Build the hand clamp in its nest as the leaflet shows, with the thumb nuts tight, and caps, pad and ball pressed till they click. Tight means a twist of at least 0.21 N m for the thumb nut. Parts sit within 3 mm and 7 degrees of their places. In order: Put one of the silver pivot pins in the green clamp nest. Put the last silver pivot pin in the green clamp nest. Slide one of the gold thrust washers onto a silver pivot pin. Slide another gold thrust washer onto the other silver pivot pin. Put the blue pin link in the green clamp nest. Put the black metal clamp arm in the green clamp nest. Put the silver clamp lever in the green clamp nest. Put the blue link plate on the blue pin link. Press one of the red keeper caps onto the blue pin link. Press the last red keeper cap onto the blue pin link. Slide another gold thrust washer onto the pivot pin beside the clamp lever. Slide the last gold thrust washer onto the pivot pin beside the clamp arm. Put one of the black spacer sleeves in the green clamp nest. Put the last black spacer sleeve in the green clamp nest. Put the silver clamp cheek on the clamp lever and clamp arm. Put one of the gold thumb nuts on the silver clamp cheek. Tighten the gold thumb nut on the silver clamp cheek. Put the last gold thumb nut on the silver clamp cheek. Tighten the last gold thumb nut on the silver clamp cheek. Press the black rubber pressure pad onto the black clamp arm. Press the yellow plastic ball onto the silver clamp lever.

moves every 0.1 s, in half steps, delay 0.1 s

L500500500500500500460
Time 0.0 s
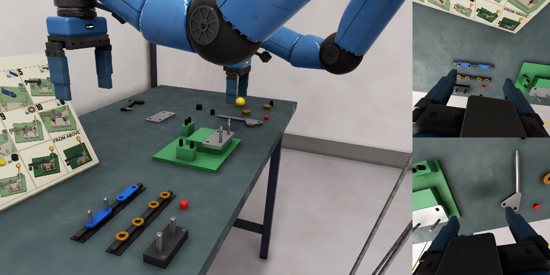C521 R527565500500600500542500591094e580519442 L446536397500600500542500591094e508502353

L502502499500500500460
L502504496500500500460
L506512494
L508518490500500500460
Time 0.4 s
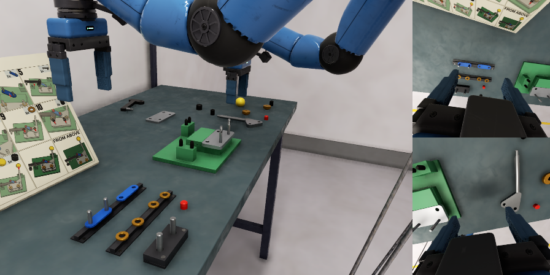C521 R527565500500600500542500591094e580519442 L446537397500600500542500591081e508502353

L510526486500500500460
L513534484500500500470
L519542478
L523544470
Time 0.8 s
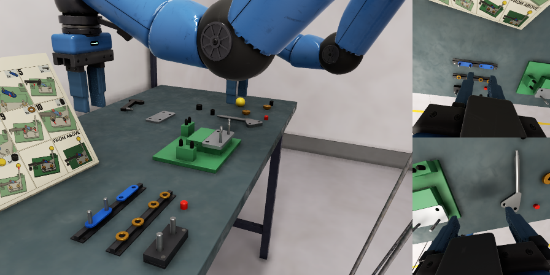C521 R527565500500600500542500591094e580519442 L449544394500600500542500591030e511506350

L527542465
L528536462
L530532459
L535528455
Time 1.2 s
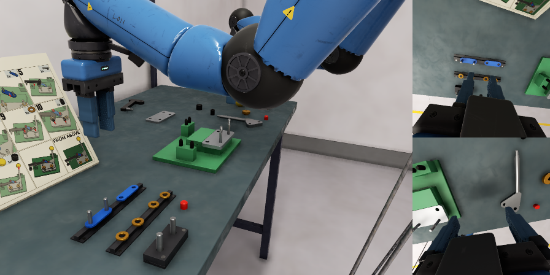C521 R527565500500600500542500591094e580519442 L455552386500600500542500591030e518513344

L537524454
L539520453
L539516453
L540514455
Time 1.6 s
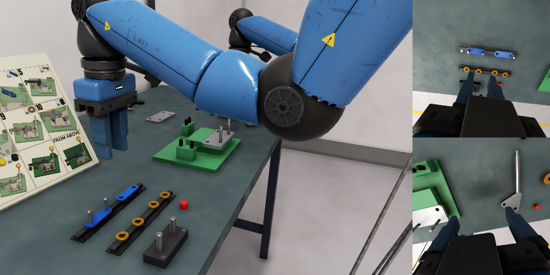C521 R527565500500600500542500591094e580519442 L463558376500600500542500591030e527519336

L540514455
L540516452
L539518450
L539518450
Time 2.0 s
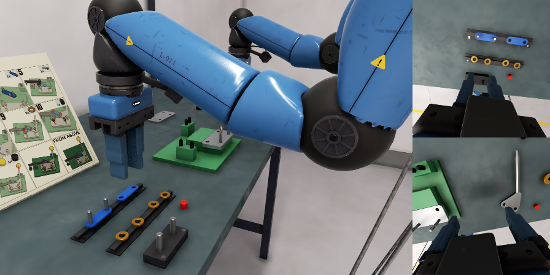C521 R527565500500600500542500591094e580519442 L472561366500600500542500591030e537524328

L538516456500500500500
L534514461
L527512468
L518508473
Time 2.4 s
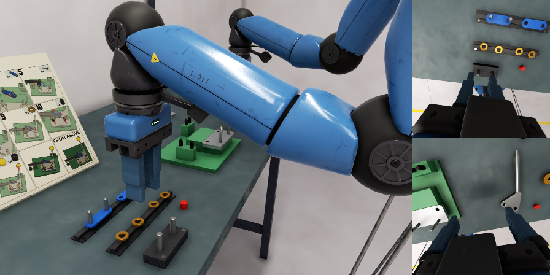C521 R527565500500600500542500591094e580519442 L480564356500600500542500591030e548527322

L513504480
L508504487
L503502493
hold
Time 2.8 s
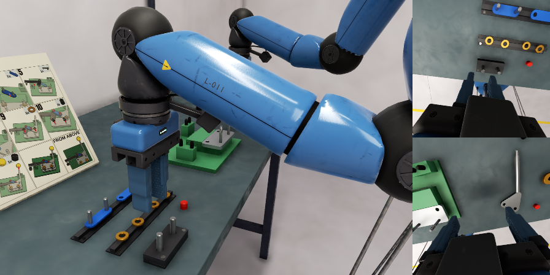C521 R527565500500600500542500591094e580519442 L482566352500600500542500591030e552527319

hold
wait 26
L503504501
L503512501
L507520500
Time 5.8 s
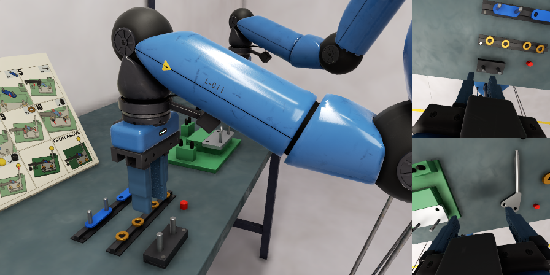C521 R527565500500600500542500591094e580519442 L483566352500600500542500591030e553527319

L510528501
L511534502
L511536502
L508536502
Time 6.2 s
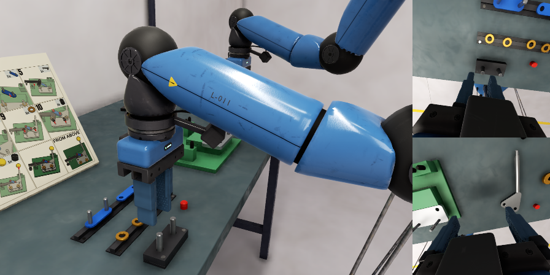C521 R527565500500600500542500591094e580519442 L484572353500600500542500591030e555527318

L506536501
L504534499
L502532499
L500524500
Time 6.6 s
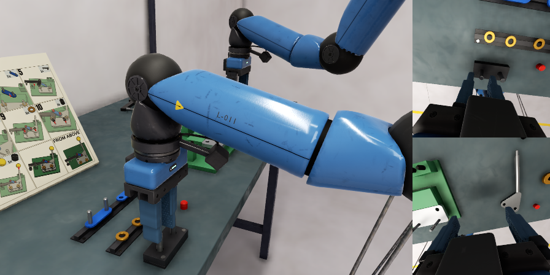C521 R527565500500600500542500591094e580519442 L486580353500600500542500591030e557527317

L501512502
L501504502
hold
hold
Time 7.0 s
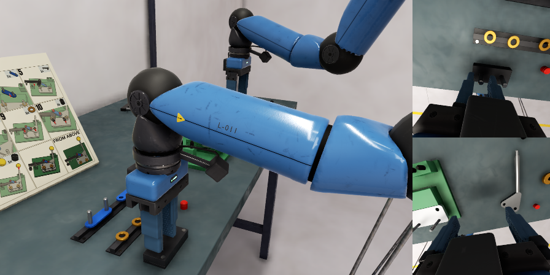C521 R527565500500600500542500591094e580519442 L486584353500600500542500591030e557527317

L500500500500500500494
hold
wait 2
L500498500500500500494
hold
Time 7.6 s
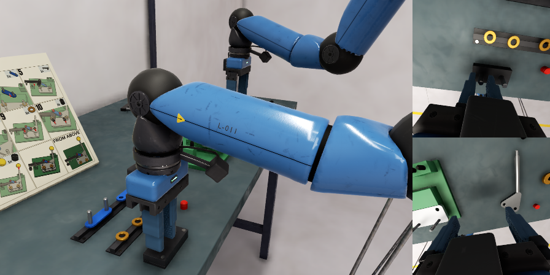C521 R527565500500600500542500591094e580519442 L486584353500600500542500591024e557527317

L500500500500500500494
hold
L500500500500500500496
hold
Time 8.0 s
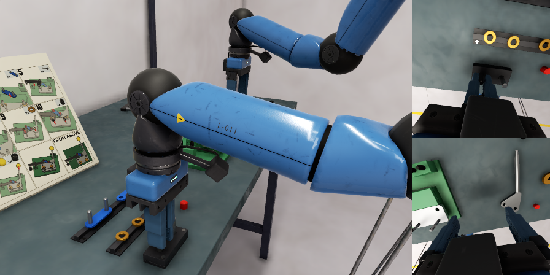C521 R527565500500600500542500591094e580519442 L486584353500600500542500591012e557527317

L500498500500500500497
hold
hold
hold
L502494499
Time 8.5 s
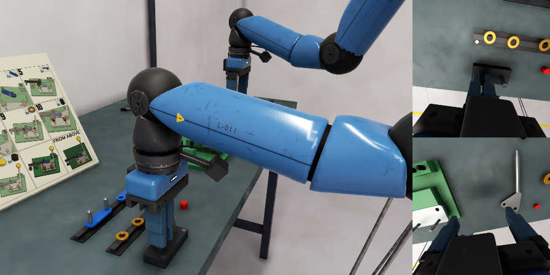C521 R527565500500600500542500591094e580519442 L486584353500600500542500591009e557527317

L502488499
L499478498
L499468498
L500464500
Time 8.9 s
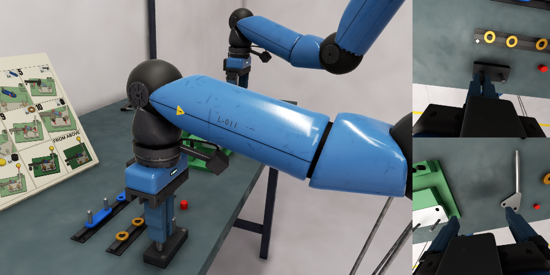C521 R527565500500600500542500591094e580519442 L486580353500600500542500591009e557527317

L499462503
L498462501
L500462500
L500462500
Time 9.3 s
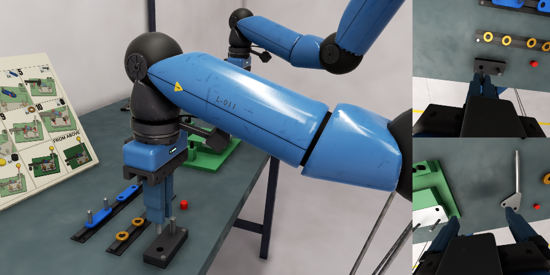C521 R527565500500600500542500591094e580519442 L486572353500600500542500591009e556527317

L501462502
L503472501
L500484500
L500492500
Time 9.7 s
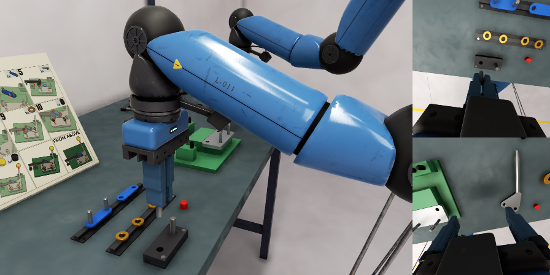C521 R527565500500600500542500591094e580519442 L486565353500600500542500591009e555527318

hold
hold
L500500500
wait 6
B503494500
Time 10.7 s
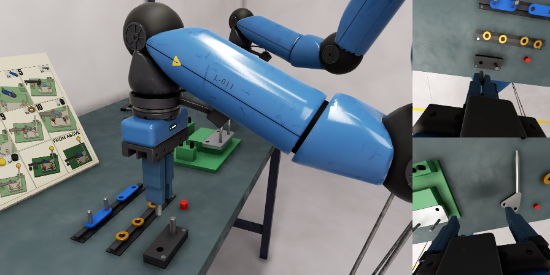C521 R527565500500600500542500591094e580519442 L486564353500600500542500591009e554527318

B508482500
B514469501
B520458501
B523451500
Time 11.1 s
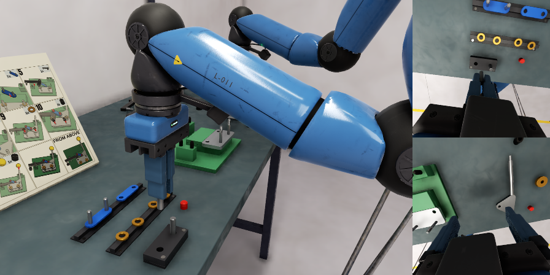C521 R527564506500600501542499591094e580519449 L486564359500600501542499591009e554527326

B525447500
B524448501
B522453501
B518461500
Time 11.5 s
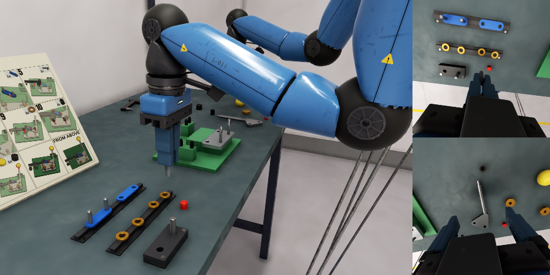C521 R527565534500600499542500591094e579519474 L486564387500600499542501591009e554527351

B513472500
B507485500
hold
hold
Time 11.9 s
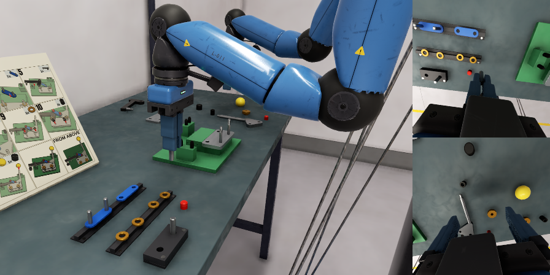C521 R526565548500600499542501591094e579519489 L486564401500600499542501591009e554527365

hold
hold
hold
hold
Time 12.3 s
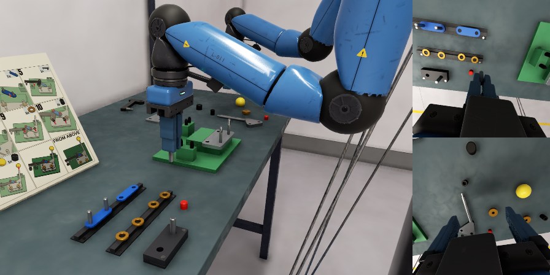C521 R526564546500600500542500591094e579519489 L486564399500600500542500591009e554527365

hold
hold
hold
L502498503
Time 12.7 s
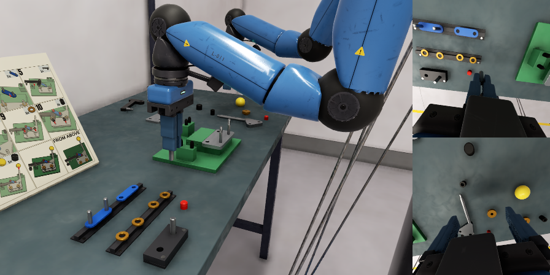C521 R527565548500600500542500591094e579519489 L486564401500600500542500591009e554527365

L504498514
L508498526
L510498537
L515500545
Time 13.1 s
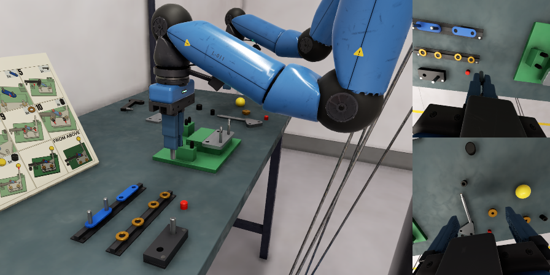C521 R526565547500600500542500591094e579519489 L486564403500600500542500591009e554527366

L521500553
L521500558
L521500561
L522500562
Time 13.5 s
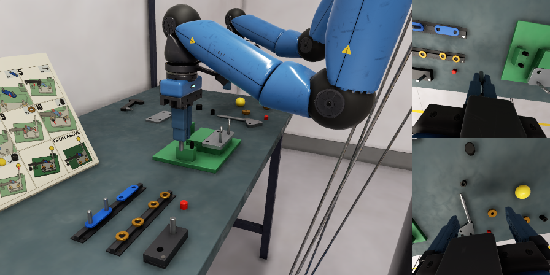C521 R526565547500600500542500591094e579519489 L490564415500600499542501591009e552527368

L521500565
L521500565
L523500564
L523500564
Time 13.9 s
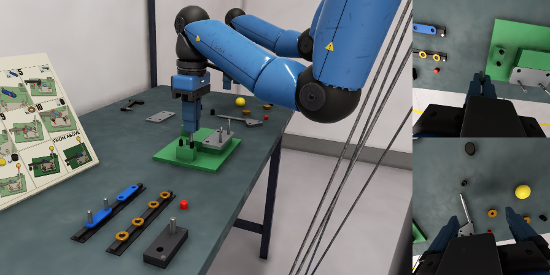C521 R526565547500600500542500591094e579519489 L494564427500600499542501591009e549526374

L524502566
L522510562
L518518557
L514526543
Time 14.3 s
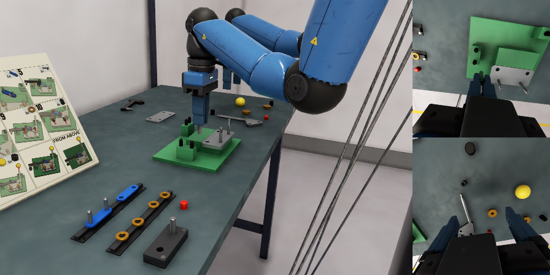C521 R526565547500600500542500591094e579519489 L500566443500600499542501591009e546525381

L510528527
L507520514
L503512508
L502506503
